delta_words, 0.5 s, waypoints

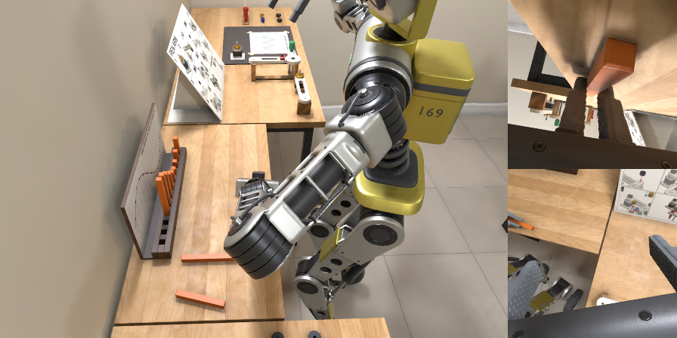R 85 392 1082, -51 82 -27, -47 -1 88, 110. L 19 751 727, 8 61 79, -100 0 9, 13. Base. Camera 769, 0 69 72, 100 0 0

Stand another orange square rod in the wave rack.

L left 33 up 92 near 32 tipnear 10 cw 10 tipleft 11 close 13 B500500500
